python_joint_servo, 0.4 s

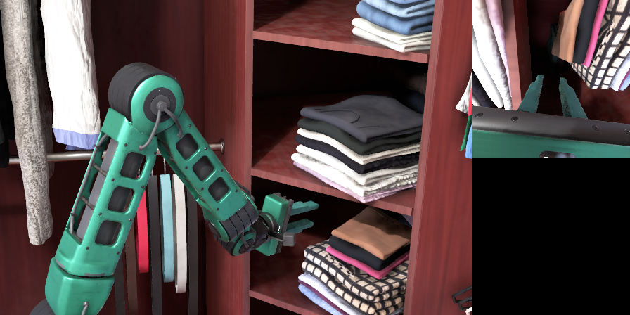R joints 72 17 4 137 -26 -50 74, 595 -620 263, 60 -78 -18, 0 22 -98, 36. Camera -910 -124 1009, 91 -19 -36, -21 -98 1
arm.servo_j([1.261, 0.301, 0.062, 2.385, -0.447, -0.880, 1.291])
arm.gripper.move(0.036)

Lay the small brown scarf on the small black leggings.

arm.servo_j([1.270, 0.227, 0.048, 2.452, -0.458, -0.840, 1.241])
